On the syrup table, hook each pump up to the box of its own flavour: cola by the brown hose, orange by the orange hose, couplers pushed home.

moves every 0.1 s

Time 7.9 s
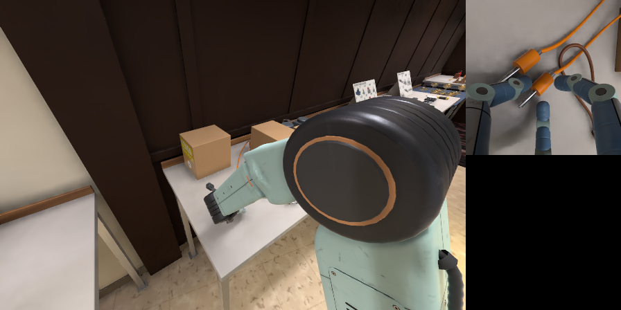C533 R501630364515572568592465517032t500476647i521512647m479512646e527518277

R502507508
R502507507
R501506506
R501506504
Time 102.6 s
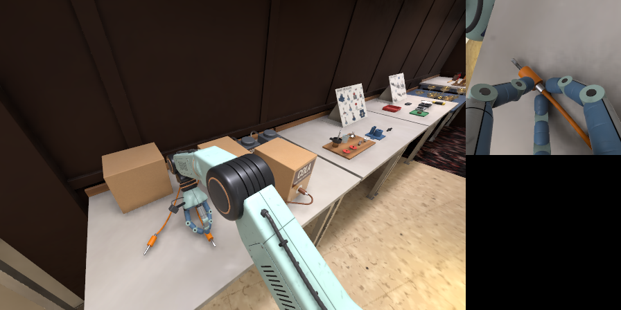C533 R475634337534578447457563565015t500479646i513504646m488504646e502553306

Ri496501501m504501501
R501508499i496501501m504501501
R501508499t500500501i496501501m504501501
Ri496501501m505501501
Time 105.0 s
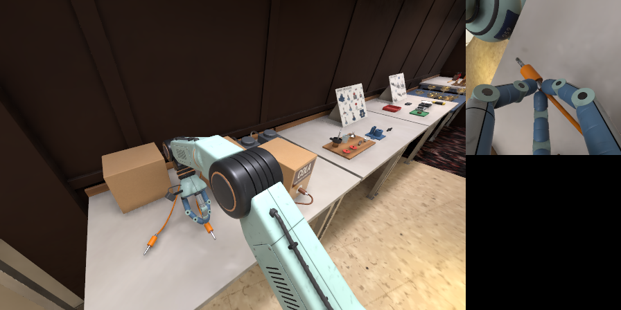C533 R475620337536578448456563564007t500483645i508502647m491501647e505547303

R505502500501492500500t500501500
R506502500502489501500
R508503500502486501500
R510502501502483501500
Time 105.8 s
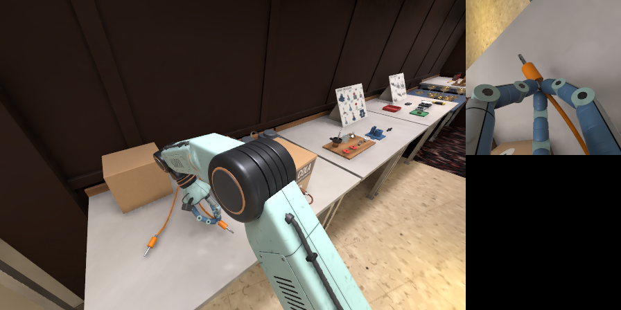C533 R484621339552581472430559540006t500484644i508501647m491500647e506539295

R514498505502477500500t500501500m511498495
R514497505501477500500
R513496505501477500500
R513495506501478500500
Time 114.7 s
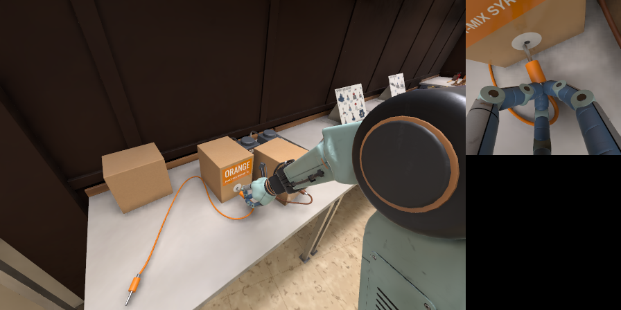C533 R516623364459580544581554478001t500491642i507504648m491503649e540514272

hold
hold
hold
R498500501499499499500
R501500497498499498500
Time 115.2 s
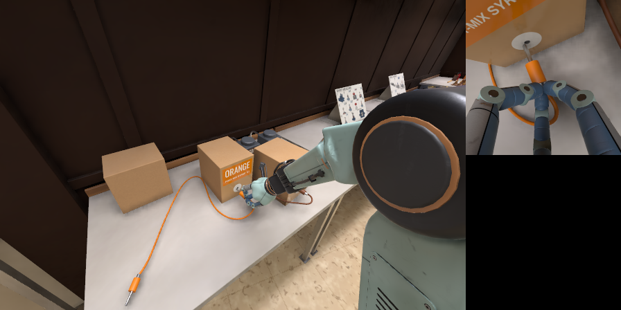C533 R516623363459580543582553478002t500490643i507504648m491502649e540514272

R505499494
R507497491i488495494
R508497489
R506499490499500500500
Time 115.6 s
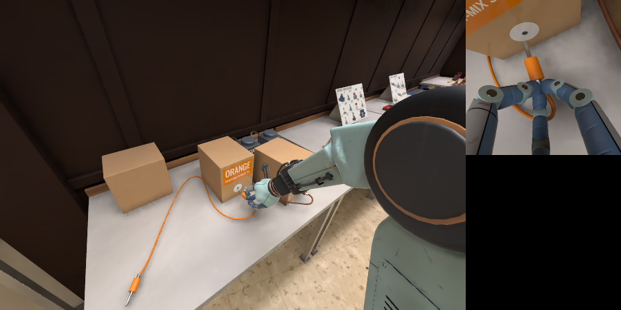C533 R518623360460581542582552478003t500487644i508501648m492499648e541513268

R504500494
hold
R500500500t500501500
hold
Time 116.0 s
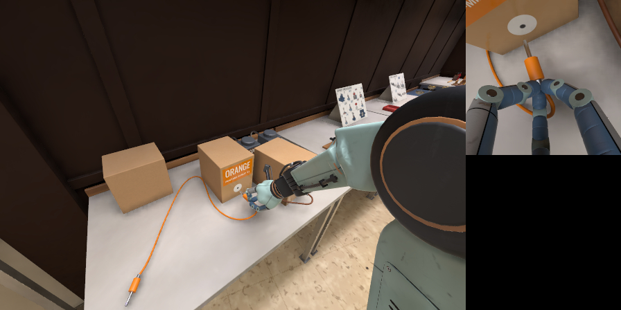C533 R520622358460582542582552477003t500487644i507500648m491499648e541512267

R499500501
R497497506503502499500m514498494
R495495511505504498500
R494498509503503498500
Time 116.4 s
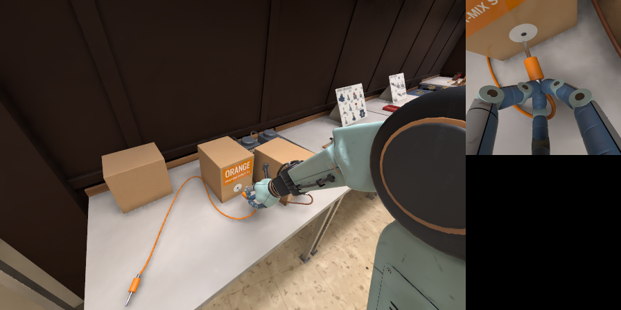C533 R518621360462581546582552477003t500488645i508500648m492499648e541512267

R495503505i487497494
R496506503
R497505502
R498504501
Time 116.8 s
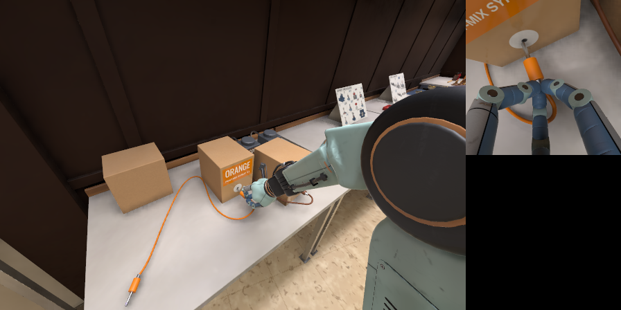C533 R517623362464581546583551476003t500488645i507500648m492499648e541513269

R497503502501501500500
R496502505502501501500
R495500509502500501500m515497493
R495500508502500501500
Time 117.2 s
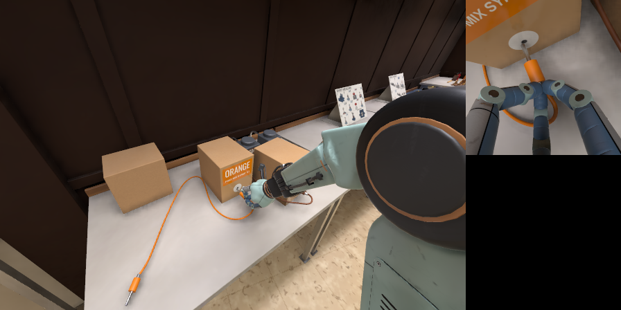C533 R516624363464580548582552476001t500491643i507503649m491502649e540514271

hold
R496500506t500497502
Ri488492493
R496499505
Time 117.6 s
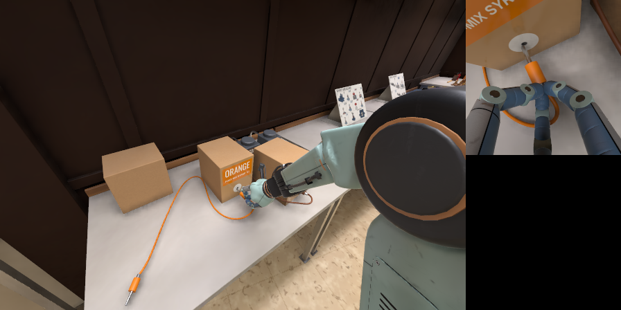C533 R516624364463579549582552476001t500492643i506505649m490504650e540514271

R497499502t500497502
R499500500
R502499499
R503498498i487493493
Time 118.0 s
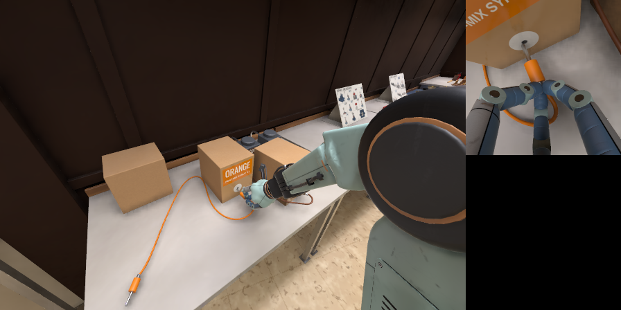C533 R516624363463579549582552477001t500490644i507503649m490502650e540513269

R502498499
hold
hold
hold
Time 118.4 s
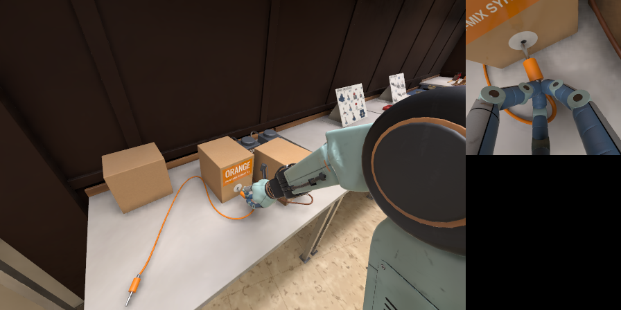C533 R517623362463579549582553477002t500489645i507500649m491499649e541513269

R502499498
R504498496
R504498498
R503498500
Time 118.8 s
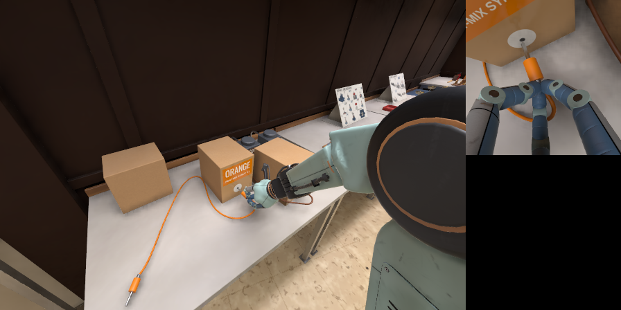C533 R518622362463579549582553477002t500489645i507500649m491499649e541513268

R502499501
hold
hold
hold
R499500501
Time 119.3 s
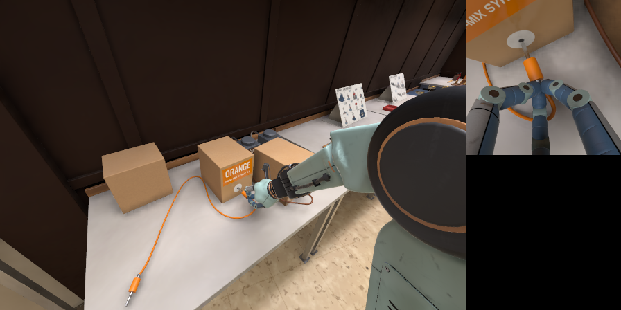C533 R519622362463579549582553477002t500489645i507500649m491499649e541513267

R498501502
R498501502
R498500503
R498500503
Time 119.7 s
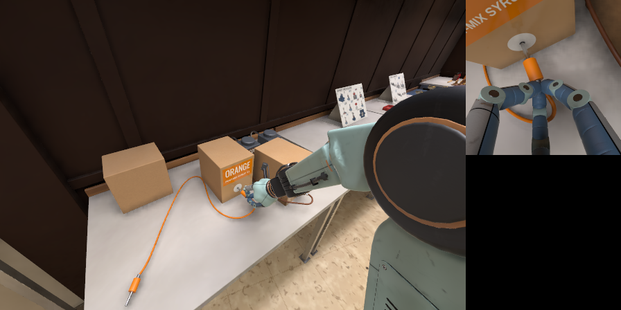C533 R518622363463579549582553477002t500489645i507500649m491499649e541513268

R497500503
R495499504500502500500
R493499504500505500500
hold
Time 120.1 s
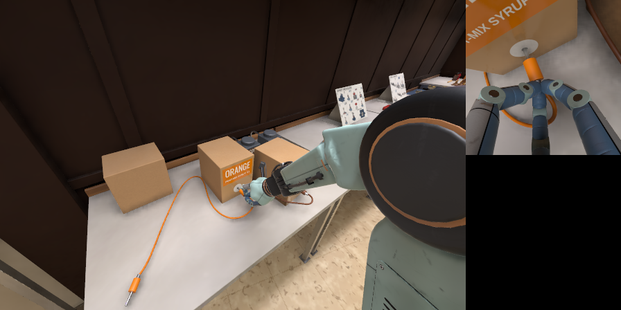C533 R516622364465579551581553473002t500489645i507500649m491499649e540513269

hold
hold
hold
R496500505501500501500
R493501510503500502500
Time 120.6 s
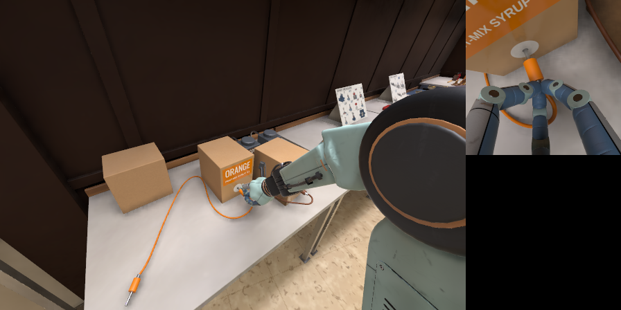C533 R515622365465578551580553473002t500489645i506501649m491499649e540513269

R491502514
R490502515
R490501516t500499500m517495492
R489502517
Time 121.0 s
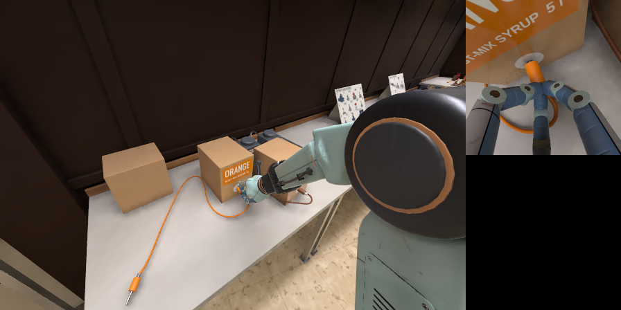C533 R512623369464577552580555474001t500491643i506503649m490502650e539515274

R491501515
R491501514
hold
R493503512
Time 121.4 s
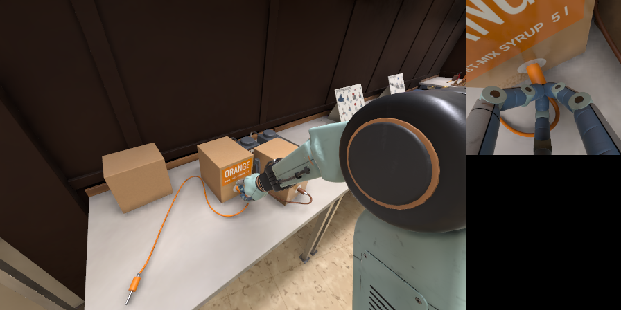C533 R511622371464578552580554474002t500493642i504505649m488505651e539515275

R496503508
R499503503
R500502500
R501501499
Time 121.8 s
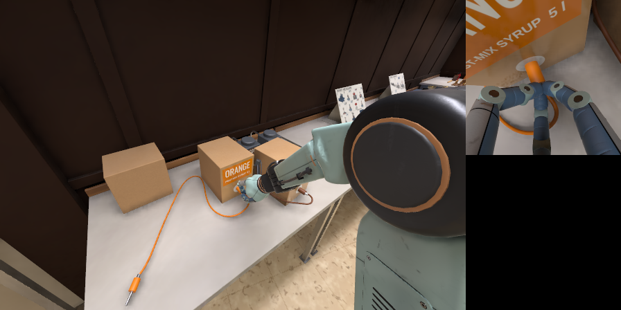C533 R512623369464577552580554474001t500490643i506502649m490502650e539515273

R499501501
R498501504
hold
hold
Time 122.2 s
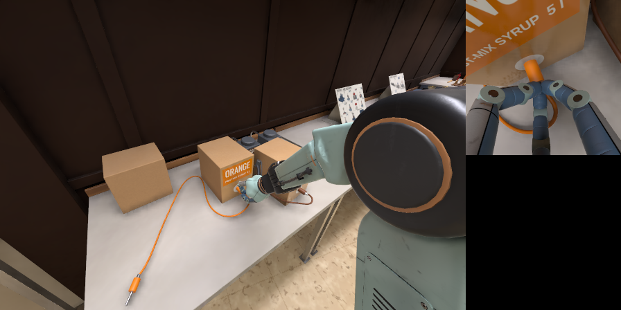C533 R513623369464577553580555474002t500489644i506501649m490500650e539515273

Rm516495492
Rt500498501i493498495m511498494
Rt500494502i504505497m500504496
Rt500491502i511509498m492508497
Rt500490503i512509499m493509497
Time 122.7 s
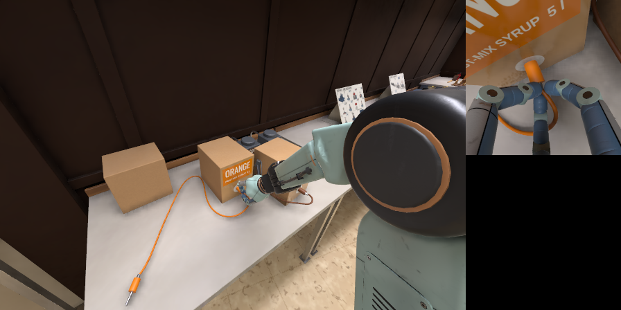C533 R512623369464577553580555474007t500489643i509505646m487503647e539515273

Rt500487504m494510498
R498500502t500486505i504502500
Rt500485506m499502501
Rt500484506m500500501
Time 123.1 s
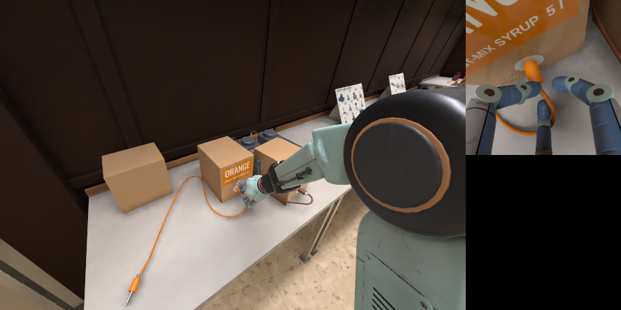C533 R512623369464577553580555474020t500487643i518510646m482511646e539515273

R499497501t500482507m500499501
R501494498t500480507m500499501
R503489495t500481507
R507486491t500503499
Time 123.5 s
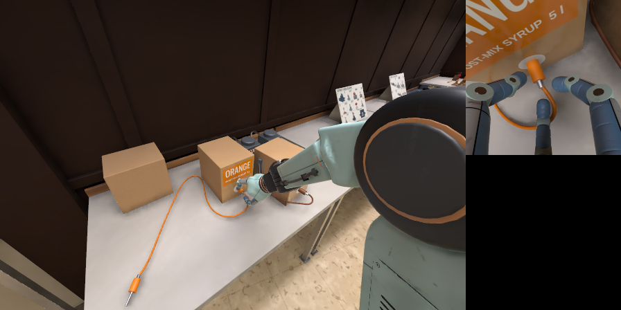C533 R514619367464577553580555475033t500468650i518510646m482511647e540513270

R509482487t500510497
R509482486t500510497
R506488491
hold
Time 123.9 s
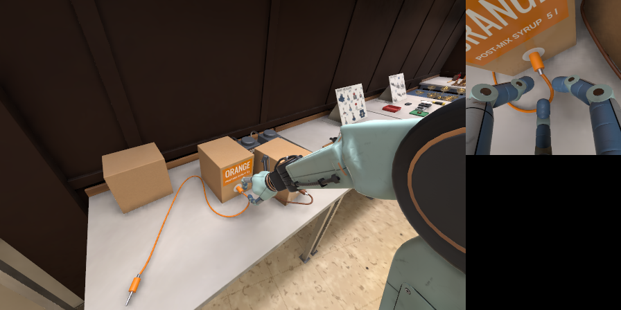C533 R517613363464577553580555475026t500478647i518510646m482510647e541511262

Rt500501500
hold
R499498500
R499490498500502501500
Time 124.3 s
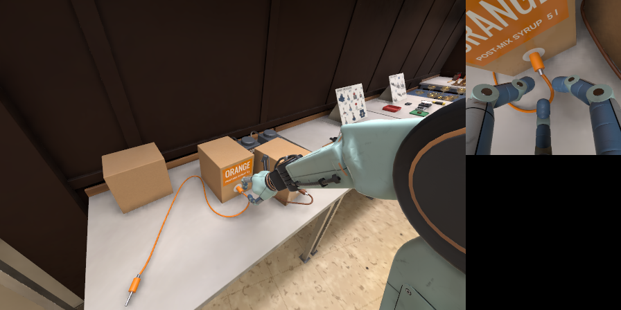C533 R517613363464577553580555474025t500479647i518510646m482510647e541511261

R497483497501505501500
R491484497502510502500
R483490499504515503500
R478498498505520504500
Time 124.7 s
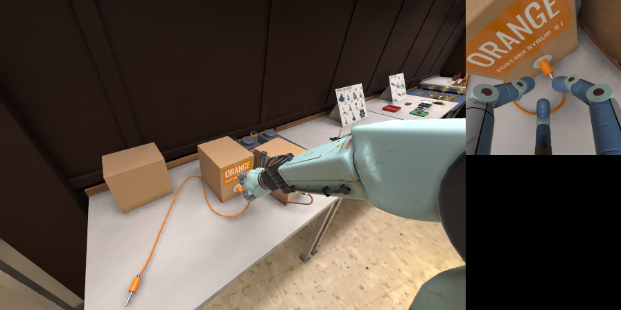C533 R512607363472573562572559463025t500479647i518510646m482510647e542510255

R476503495506523505500
R478507488507525504500
R482508482508526503500
R489506479508526504500
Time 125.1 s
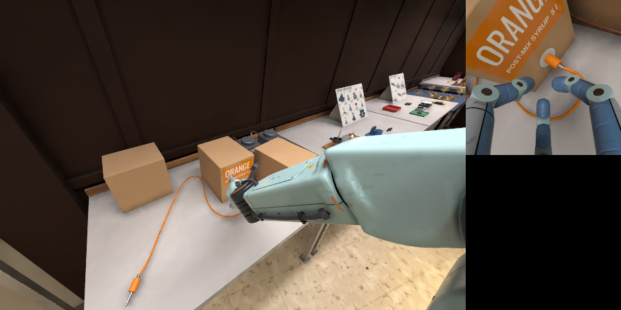C533 R503610357494565576550568446025t500479647i518510646m482510647e543510255

R497504479508526504500
R502501481508526505500
R504499485507526507500
R505499487506526508500
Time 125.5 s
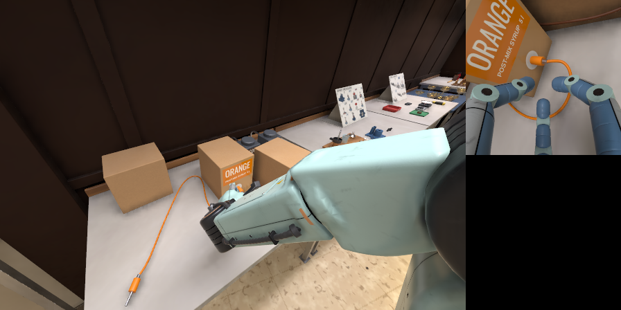C533 R504610349519557580521578440025t500479647i518510646m482510647e539511259

R506499488505526509500
R506499488505527509500
R505500488505526509500
R503501488505526510500
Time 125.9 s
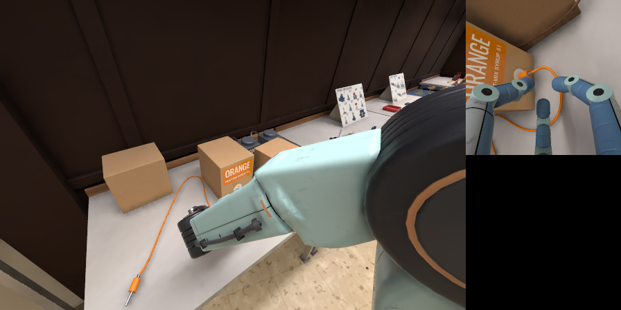C533 R507609344538555574491582444025t500479647i518510646m482510647e534512263

R502501488505526510500
R500503487504526510500
R499504486504526510500
R496505485504526510500
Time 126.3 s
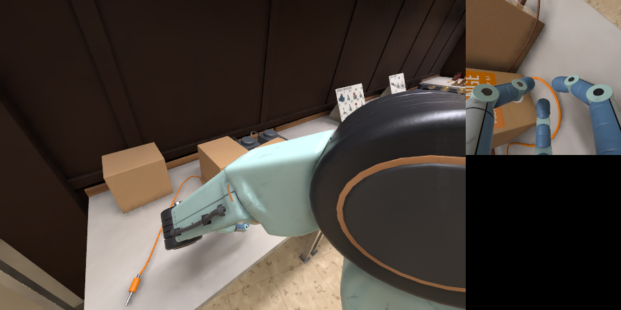C533 R508611337556558560458582460025t500479647i518510646m482510647e527515267

R494506485504526509500
R492507486504526509500
R490507486503526510500
R488507485503526510500
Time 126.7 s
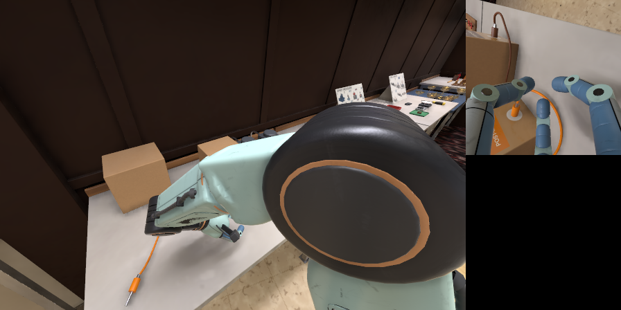C533 R504614329567565536434574490025t500479647i518510646m482510647e521518271

R486508485503526509500
R483508486503526509500
R481508487502527509500
R478508488502527509500
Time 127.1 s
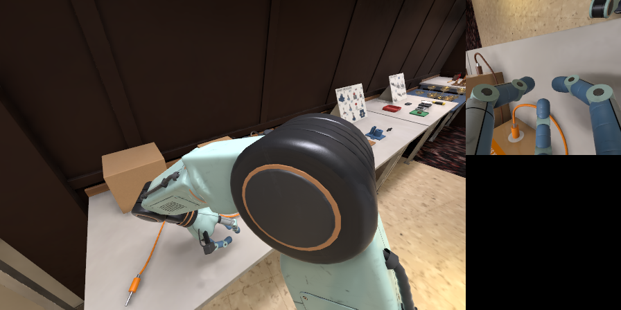C533 R496618323568573512427565521025t500479647i518510646m482510647e515522275

R476508490502526509500
R473508490501526508500
R472507490500527508500
R469506491499527507500
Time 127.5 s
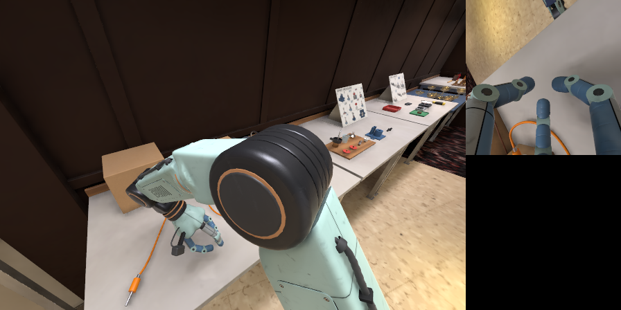C533 R484621317559580488434556551025t500479647i518510646m482510647e509527280

R468505491499527507500
R465504492498527506500
R463502492497527506500
R461501493496528505500
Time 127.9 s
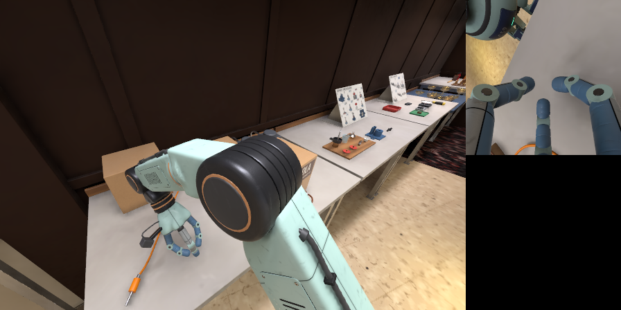C533 R468622313542584465455553572025t500479647i518510646m482510647e504533286

R461500494495528505500
R459499495493527505500
R458498496492526504500
R459497497492525503500
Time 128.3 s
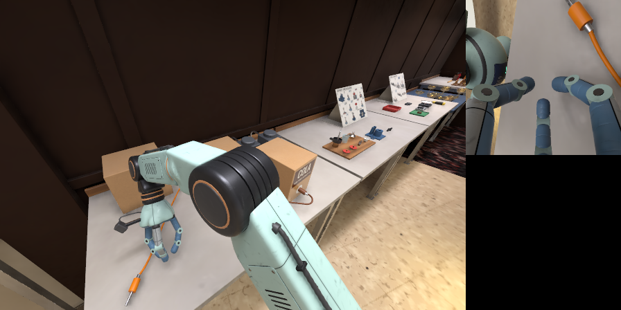C533 R451622311522581446479558579025t500479647i518510646m482510647e500540291

R463497498492523503500
R468499498491520503500
R474501498492516503500
R480506497494512502500
